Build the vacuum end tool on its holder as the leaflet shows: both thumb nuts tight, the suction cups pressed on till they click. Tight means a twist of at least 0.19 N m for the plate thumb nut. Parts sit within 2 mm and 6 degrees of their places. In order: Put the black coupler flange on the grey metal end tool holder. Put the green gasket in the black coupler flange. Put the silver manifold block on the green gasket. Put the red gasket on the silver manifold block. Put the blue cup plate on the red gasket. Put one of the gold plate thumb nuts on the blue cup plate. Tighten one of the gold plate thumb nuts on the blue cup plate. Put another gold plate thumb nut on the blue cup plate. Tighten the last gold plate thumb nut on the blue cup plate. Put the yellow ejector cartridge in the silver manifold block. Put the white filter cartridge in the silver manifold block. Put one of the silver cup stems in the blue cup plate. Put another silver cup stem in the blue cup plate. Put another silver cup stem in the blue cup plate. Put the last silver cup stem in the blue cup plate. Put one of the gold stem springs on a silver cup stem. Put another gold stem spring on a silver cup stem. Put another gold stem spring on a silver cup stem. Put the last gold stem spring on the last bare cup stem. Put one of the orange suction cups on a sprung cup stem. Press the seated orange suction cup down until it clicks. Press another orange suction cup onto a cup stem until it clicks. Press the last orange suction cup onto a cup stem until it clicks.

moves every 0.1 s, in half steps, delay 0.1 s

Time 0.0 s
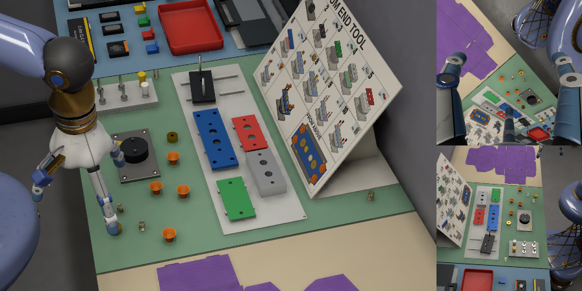C543 R448707449499600500449500586142t500418647i571541647m429541647e370626465

hold
B502504495
B507516482
B514529466
B520540453
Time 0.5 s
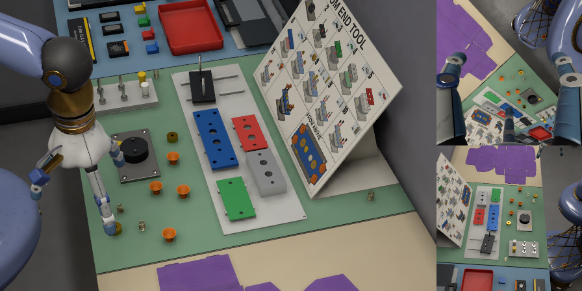C543 R446707451499600500454499589142t500418647i571541647m429541647e370626473

B523545447
B523544447
B520539453
B514528467
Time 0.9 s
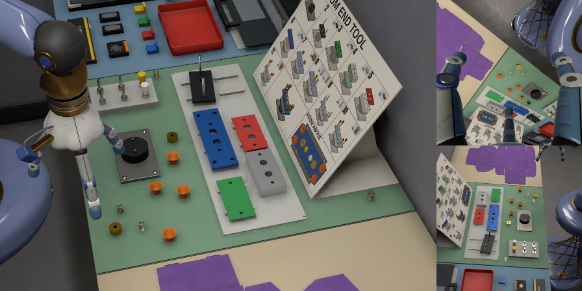C543 R444707459499600500467500594142t500418647i571541647m429541647e371626488

B507515483
hold
hold
hold
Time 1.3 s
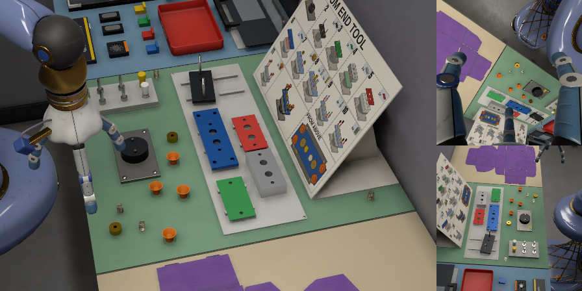C543 R443707461499600500471500596142t500418647i571541647m429541647e372626496

hold
hold
R508498521500508500500t500501500i499500500m501500500
R519498547500516500500t500507500i494497500m506497500
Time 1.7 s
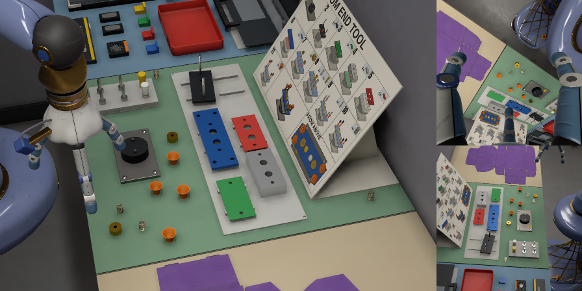C543 R444707462499600500472500596142t500418647i571541647m429541647e372626496

R528508570500524500500t500512500i490494500m510494500
R535520583500532500500t500511500i490494500m510494500
R535528589500536500500t500509499i491495499m509495499
R535530589501536499500t500506500i491495500m509495500
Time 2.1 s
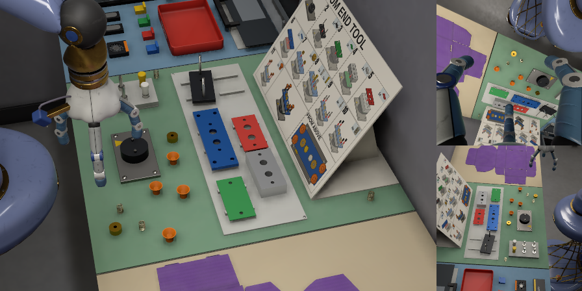C543 R450709478499600500493500600123t500430647i560535647m440535647e373626497

R535532589501534499500t500505500i491495500m509495500
R536534590501536499500t500505500i490494500m510494500
R536534590503536500500t500507500i490494500m510494500
R536534588503534500500t500508500i496498500m504498500
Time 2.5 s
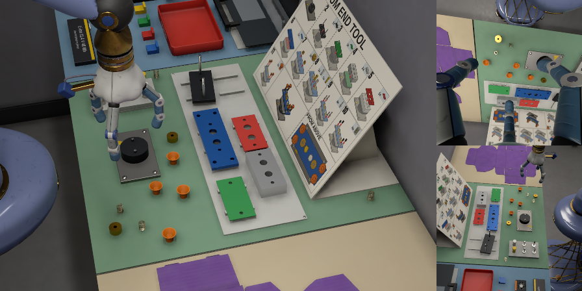C543 R458717498499600499520501598102t500437647i549529647m451529647e381626497

R535534589501536499500t500508500i496498500m504498500
R534534591501536499500t500508500
R535532592503536497500t500500501i494496499m506496499
R538532592503536497500t500512499i478487496m522487496
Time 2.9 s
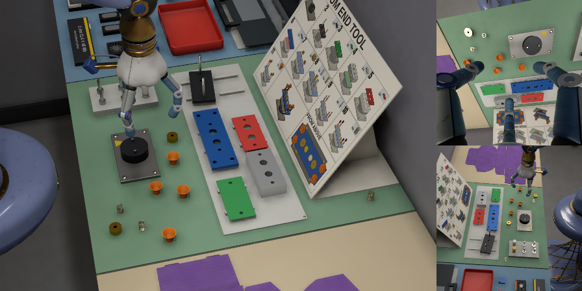C543 R466724518499600500546501589088t500447647i544526647m456526647e394627498

R536536590501534499500t500501500i500499500m500499500
R536538588501534499500t500503500i505503501m495503501
R538536589501536499500t500498500
R538534592501536499500
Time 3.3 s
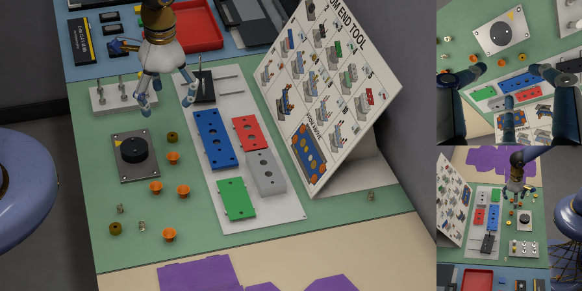C543 R474732538499600500569501573079t500450647i540523647m460523647e408632504

R538534592501536499500
R536534590501536499500
R536532590503536497500
R539530590503534497500
